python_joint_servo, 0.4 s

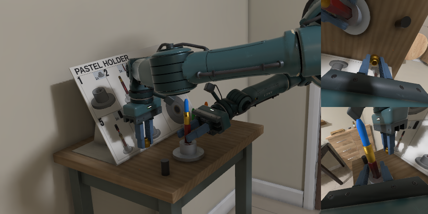R joints 36 39 -71 107 -147 10 14, 454 22 65, 48 84 -26, 87 -50 0, 32. L joints 82 15 -95 65 -94 80 -140, 555 76 53, 1 0 -100, 19 98 0, 25. Torso joints 385. Base. Camera 29 966 484, 44 -84 -31, -89 -45 -6
right.servo_j([0.631, 0.683, -1.233, 1.869, -2.565, 0.181, 0.250])
right.gripper.move(0.032)
left.servo_j([1.429, 0.265, -1.663, 1.135, -1.646, 1.391, -2.452])
left.gripper.move(0.025)
torso.move(0.385)
base.move(0.000, 0.000, 0.000)

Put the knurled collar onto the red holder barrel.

right.servo_j([0.631, 0.683, -1.233, 1.869, -2.566, 0.182, 0.250])
left.servo_j([1.525, 0.288, -1.618, 1.190, -1.592, 1.498, -2.283])
left.gripper.move(0.023)
